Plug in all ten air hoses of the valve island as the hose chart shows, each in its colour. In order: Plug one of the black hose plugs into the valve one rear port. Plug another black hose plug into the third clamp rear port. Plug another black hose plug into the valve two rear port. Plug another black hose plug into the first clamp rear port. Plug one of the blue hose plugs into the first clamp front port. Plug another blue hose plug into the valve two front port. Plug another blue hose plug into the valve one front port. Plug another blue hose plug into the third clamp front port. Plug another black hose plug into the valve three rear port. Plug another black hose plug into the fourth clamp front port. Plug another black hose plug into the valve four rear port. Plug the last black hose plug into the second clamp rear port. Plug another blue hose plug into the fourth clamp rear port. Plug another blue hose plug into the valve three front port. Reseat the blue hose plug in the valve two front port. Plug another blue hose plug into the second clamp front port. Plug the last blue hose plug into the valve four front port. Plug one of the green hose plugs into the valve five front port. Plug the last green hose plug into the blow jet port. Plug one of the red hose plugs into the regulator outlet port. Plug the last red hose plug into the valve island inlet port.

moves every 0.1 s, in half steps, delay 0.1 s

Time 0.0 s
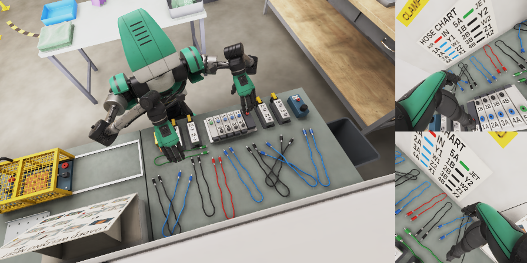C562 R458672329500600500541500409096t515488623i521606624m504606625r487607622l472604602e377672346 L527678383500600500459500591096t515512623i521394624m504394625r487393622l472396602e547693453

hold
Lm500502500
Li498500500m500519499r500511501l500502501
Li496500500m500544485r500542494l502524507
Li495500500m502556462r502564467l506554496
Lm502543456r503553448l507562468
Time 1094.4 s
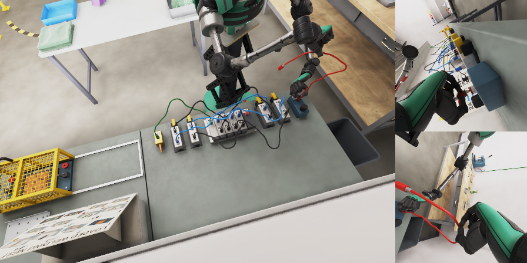C562 R606639410565573480529499596000t517538608i519553609m507546562r490543556l478542551e510653416 L619722415509521403599502510002t519466606i518443608m507455562r489457556l478459551e632676540

L499498503502500489500
L501498502502500492500
hold
hold
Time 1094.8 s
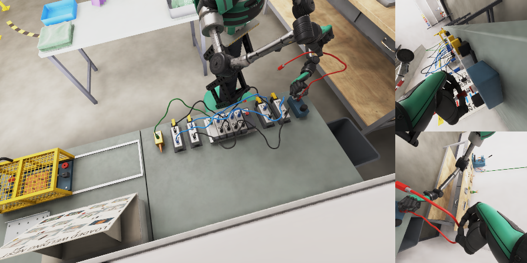C562 R606639410565573480529499596000t517538608i519553609m507546562r490543556l478542551e510653416 L619722416511522403599495510002t519466606i518443608m507455562r489457556l478459551e634674541

hold
L500500500
Lt500485492i504516490
L500502500
L500504500
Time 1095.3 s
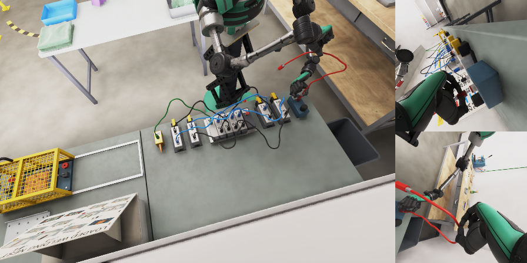C562 R606639410565573480529499596000t517538608i519553609m507546562r490543556l478542551e510653416 L619722416511522403599495510002t519466606i518443608m507455562r489457556l478459551e634674541

L500506500
L500508500
L500508500
L502508499
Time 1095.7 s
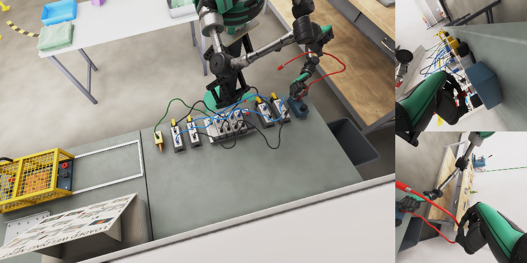C562 R606639410565573480529499596000t517538608i519553609m507546562r490543556l478542551e510653416 L619723416511522403599495510002t519466606i518443608m507455562r489457556l478459551e633675540

L502510499
hold
hold
hold
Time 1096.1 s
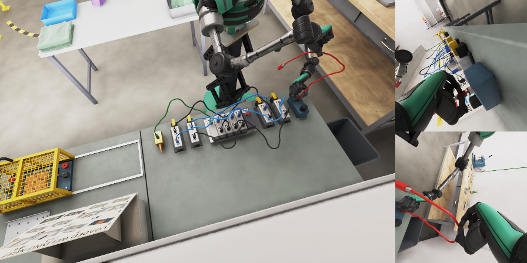C562 R606639410565573480529499596000t517538608i519553609m507546562r490543556l478542551e510653416 L619724416511522403599495510002t518466606i518443608m507455562r489457556l478459551e633675540

L501508502
L503512501
L503518501
L503520501
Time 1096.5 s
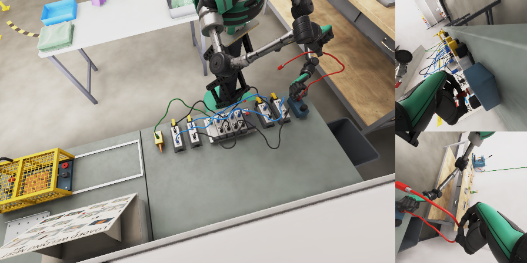C562 R606639410565573480529499596000t517538608i519553609m507546562r490543556l478542551e510653416 L618725416510521403599496510002t517466606i518443608m507455562r489457556l478459551e632676539

L503520501
L504522502
L504522502
L504524502
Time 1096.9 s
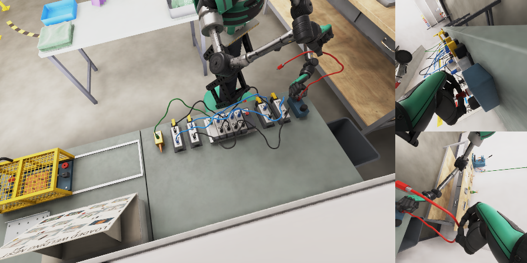C562 R606639410565573480529500596000t517538608i519553609m507546562r490543556l478542551e510653416 L618725416510521403599496510002t515465606i518442609m507455562r489457556l478459551e631676539

hold
L503524501
hold
L503518501
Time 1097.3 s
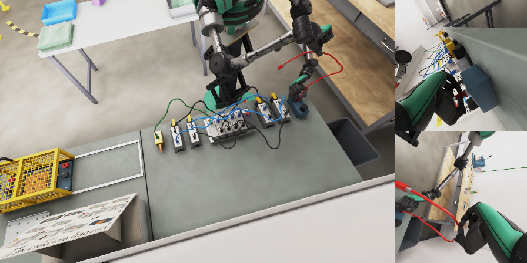C562 R606639410565573480529500596000t517538608i519553609m507546562r490543556l478542551e510653416 L618726416510521403599496510002t514465606i518442609m507455562r489457556l478459551e631677539

hold
hold
hold
hold
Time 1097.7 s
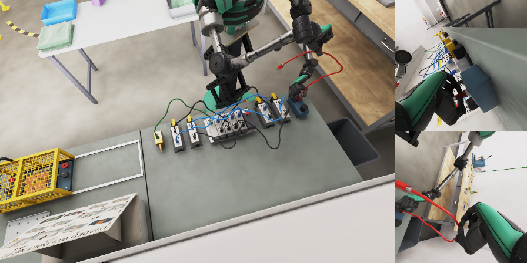C562 R606639410565573480529500596000t517538608i519553609m507546562r490543556l478542551e510653416 L618726416510521403599496510002t514465606i518442609m507455562r489457556l478459551e631677539

L504512499
L503506501
L504502499
L503498501
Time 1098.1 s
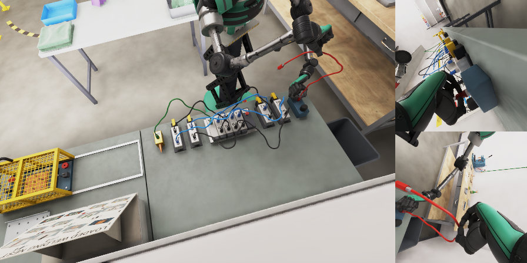C562 R606639410565573480530499596000t517538608i519553609m507546562r490543556l478542551e510653416 L618726416510522403599496510002t515466606i518442609m507455562r489457556l478459551e632676539

L503494501
L502492499
L502492499
hold
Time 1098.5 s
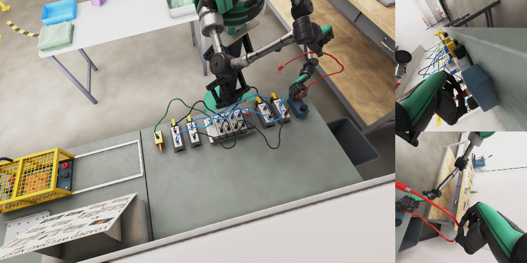C562 R606639410565573480530499596000t517538608i519553609m507546562r490543556l478542551e510653416 L619726416511522403599495510002t517466606i518443609m507455562r489457556l478459551e632676540

hold
hold
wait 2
L502492499
L502490499
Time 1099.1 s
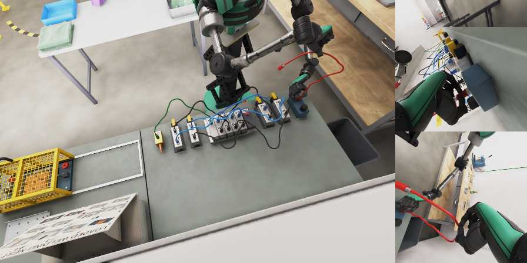C562 R606639409565573480529499596000t517538608i519553609m507546562r490543556l478542551e510653416 L619726416511522403599495510002t518466606i518443608m507455562r489457556l478459551e632676540

Lt501485490
L500490500
hold
L500490500
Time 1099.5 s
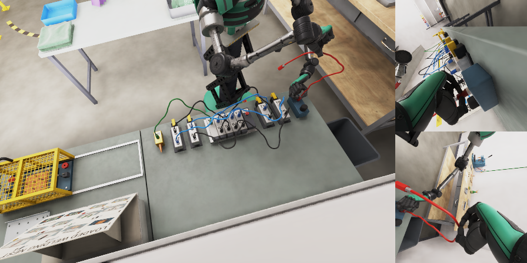C562 R606639409565574480529499596000t517538608i519553609m507546562r490543556l478542551e510653416 L619725416511522403599495510002t518466606i518443608m507455562r489457556l478459551e632676540

hold
hold
Lt499485490
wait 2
L500492500
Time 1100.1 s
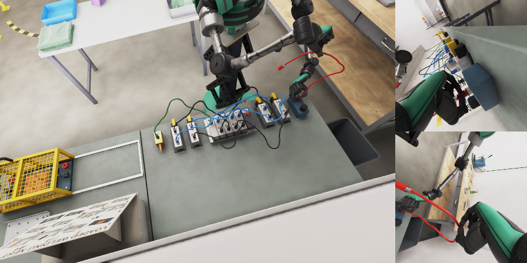C562 R606639409565574480529499596000t517538608i519553609m507546562r490543556l478542551e510653416 L619725416511522403599495510002t518466606i518443608m507455562r489457556l478459551e632676540

hold
L500490500
hold
L500490500
hold
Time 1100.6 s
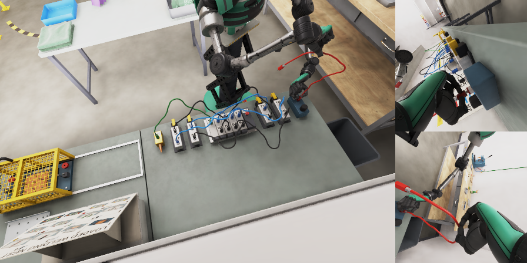C562 R606639410565573480529499596000t517538608i519553609m507546562r490543556l478542551e510653416 L619723416511521403599496510002t518466606i518443608m507455562r489457556l478459551e633675540

L501502502t499485490
hold
hold
hold
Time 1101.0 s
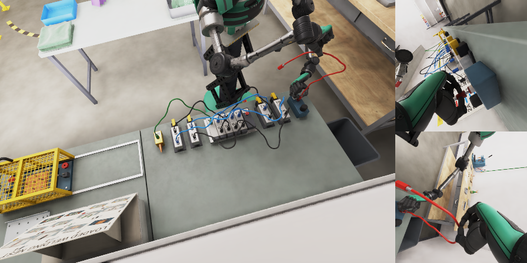C562 R606639410565573480529499596000t517538608i519553609m507546562r490543556l478542551e510653416 L619723416511522403599495510002t516466606i518443608m507455562r489457556l478459551e633675540

hold
hold
hold
hold
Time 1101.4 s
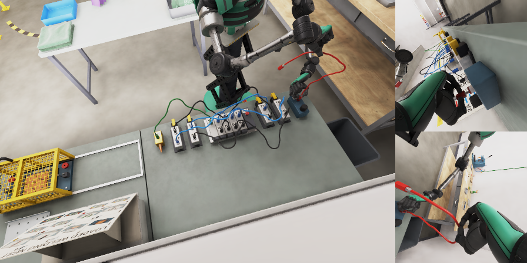C562 R606639410565573480529499596000t517538608i519553609m507546562r490543556l478542551e510653416 L619723416511522403599495510002t515466606i518443608m507455562r489457556l478459551e633675540

hold
L500498500
L500494500
L500492500
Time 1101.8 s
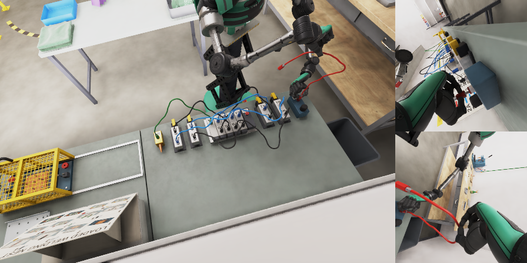C562 R606639410565573480529499596000t517538608i519553609m507546562r490543556l478542551e510653416 L619723416511522403599495510002t515466606i518443608m507455562r489457556l478459551e633675540

L500490500
hold
L500496500
hold
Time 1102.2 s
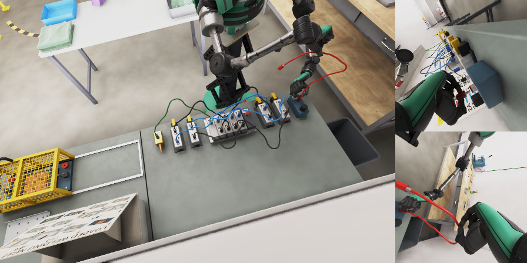C562 R606639410565573480529499596000t517538608i519553609m507546562r490543556l478542551e510653416 L619722416511522403599495510002t515466606i518443608m507455562r489457556l478459551e634674540

L500498500
hold
hold
Lt500485491
hold
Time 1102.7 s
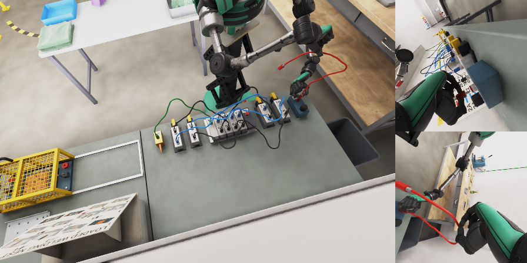C562 R606639410565573480529499596000t517538608i519553609m507546562r490543556l478542551e510653416 L619722416511522403599495510002t515466606i518443608m507455562r489457556l478459551e634674540

hold
L500500500499500503500
L499502503499500506500
L499502503497500507500
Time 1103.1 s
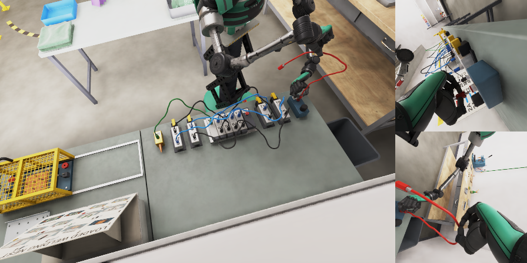C562 R606639410565573480529499596000t517538608i519553609m507546562r490543556l478542551e510653416 L619722416510522403599497510002t514465606i518443609m507455562r489457556l478459551e633675540

L499502503496500508500
L498502501496500508500
L498504501496500508500
L498502501496500508500
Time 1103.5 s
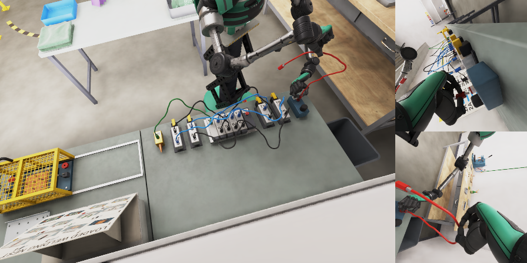C562 R606639410565573480529499596000t517538608i519553609m507546562r490543556l478542551e510653416 L619723416509520402599503510002t513465606i518443609m507455562r489457556l478459551e631677540

L498502501498500504500
hold
hold
hold
L500498500498500501500
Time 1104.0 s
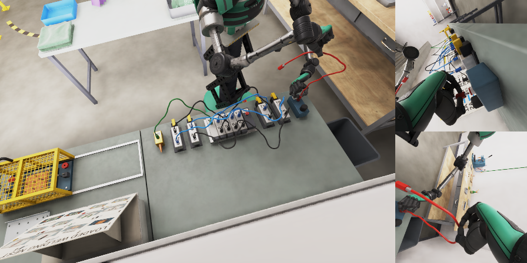C562 R606639410565573480529499596000t517538608i519553609m507546562r490543556l478542551e510653416 L619723416509519402599505510001t513465605i518442609m507455562r489457556l478459551e631678540

L500500500498500504500
L500500500497500507500
L498500501496500508500
L500500500496500508500
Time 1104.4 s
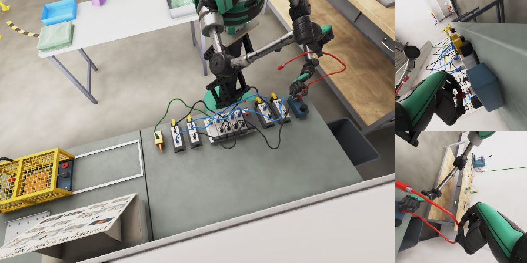C562 R606639410565573480529499596000t517538608i519553609m507546562r490543556l478542551e510653416 L619723416508518402599508510001t513465605i518442609m507455562r489457556l478459551e629679540

L500500500496500508500
L500500500497500507500
hold
hold
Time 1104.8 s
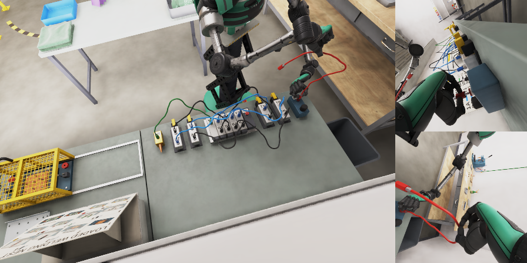C562 R606639410565573480529499596000t517538608i519553609m507546562r490543556l478542551e510653416 L619723416507516402599513510001t513465605i518442609m507455562r489457556l478459551e628680539

hold
Lt503487492i504517488
L497498499
hold
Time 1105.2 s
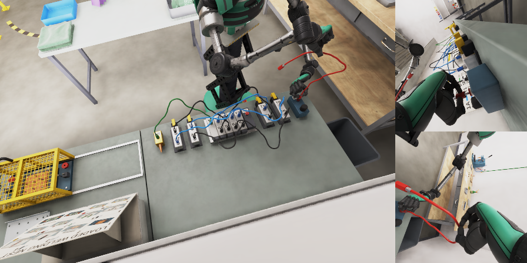C562 R606639410565573480529499596000t517538608i519553609m507546562r490543556l478542551e510653416 L619723416507516402599513510001t513465605i518443609m507455562r489457556l478459551e628680539

hold
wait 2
L499500498
hold
L497502499
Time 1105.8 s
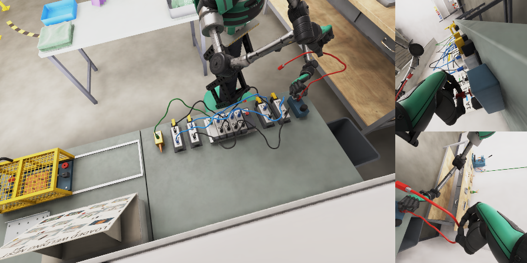C562 R606639410565573480529499596000t517538608i519553609m507546562r490543556l478542551e510653416 L618723416507516402599513510001t513465605i518443609m507455562r489457556l478459551e628680539

L498506501
L498508501
L500508500
L500512500500500500500
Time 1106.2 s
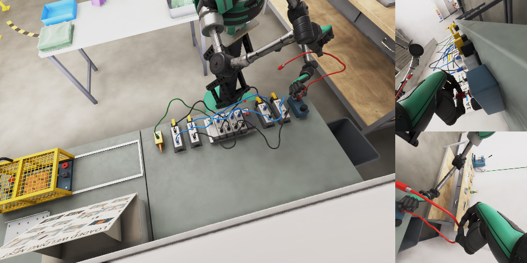C562 R606639410565573480529499596000t517538608i519553609m507546562r490543556l478542551e510653416 L618724416507515401599513509001t513465605i518442609m507455562r489457556l478459551e627680539

L501512502
L500500500
hold
hold
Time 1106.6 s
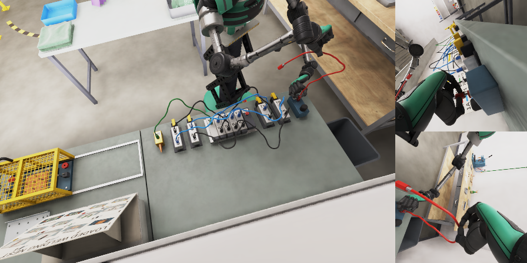C562 R606639410565573480529499596000t517538608i519553609m507546562r490543556l478542551e510653416 L618724416507516402599513509001t512464605i518443609m507455562r489457556l478459551e627680539

L503500501t505487493
hold
hold
hold
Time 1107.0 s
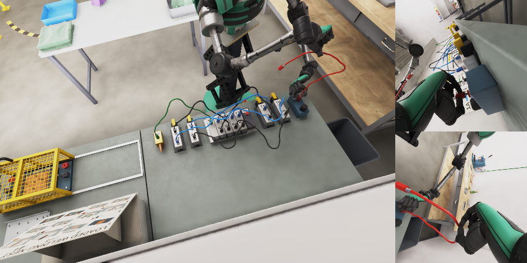C562 R606639410565573480529499596000t517538608i519553609m507546562r490543556l478542551e510653416 L618724416507516402599513509001t512465605i518443609m507455562r489457556l478459551e627680539

hold
hold
hold
hold
